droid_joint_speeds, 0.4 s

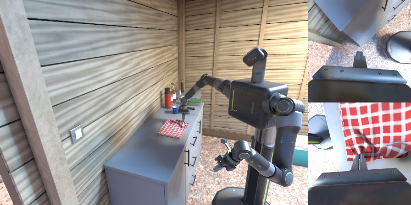R joints -47 86 86 116 -43 -76, 218 -629 44, 14 20 -97, 66 -75 -5, 2. L joints 20 18 115 50 -107 -66, 497 175 160, 25 -49 -83, -96 1 -29, 0. Torso joints 802. Camera 1047 769 830, -33 -88 -34, -93 37 -6

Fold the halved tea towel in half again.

[0.01, 0.03, -0.22, 0.84, -0.18, -0.70, 0.95, 0.00, 0.00, 0.00, 0.00, 0.00, 0.00, 1.00, 0.000]
